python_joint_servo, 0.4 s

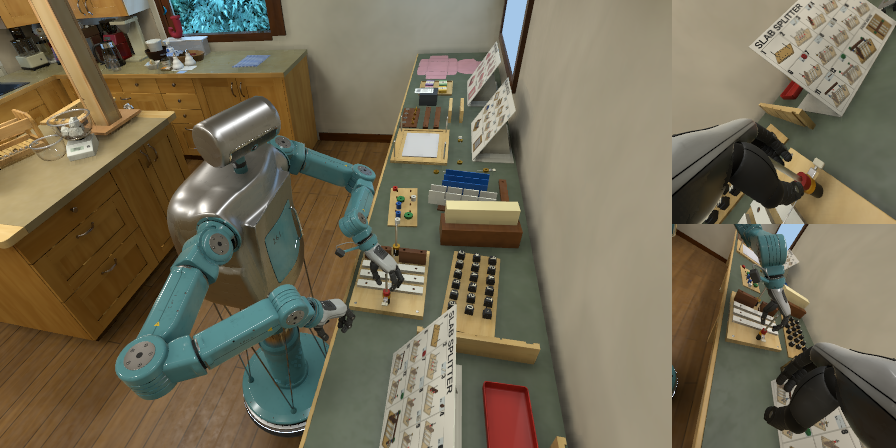R joints 39 86 -33 133 92 -56 -6, 360 -276 1074, 0 0 -100, 64 77 -1, 33, tips 15 23 124, 21 71 125, 4 71 125. L joints 64 21 -80 112 26 -81 68, 449 -12 972, 6 -4 -100, -94 34 -7, 31, tips 15 -23 124, 21 -69 125, 4 -70 126. Torso joints 372. Base. Camera 586 -816 1893, -25 73 -63, 96 25 -9
right.servo_j([0.682, 1.508, -0.582, 2.320, 1.611, -0.985, -0.108])
right.gripper.move(0.033)
right.move_thumb(0.015, 0.023, 0.124)
right.move_index(0.021, 0.071, 0.125)
right.move_middle(0.004, 0.071, 0.125)
left.servo_j([1.125, 0.364, -1.401, 1.960, 0.449, -1.417, 1.180])
left.gripper.move(0.031)
left.move_thumb(0.015, -0.023, 0.124)
left.move_index(0.021, -0.069, 0.125)
left.move_middle(0.004, -0.070, 0.126)
torso.move(0.372)
base.move(0.000, 0.000, 0.000)

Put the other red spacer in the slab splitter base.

right.move_thumb(0.015, 0.022, 0.124)
left.servo_j([1.209, 0.348, -1.311, 2.020, 0.566, -1.535, 1.156])
left.move_index(0.021, -0.070, 0.125)
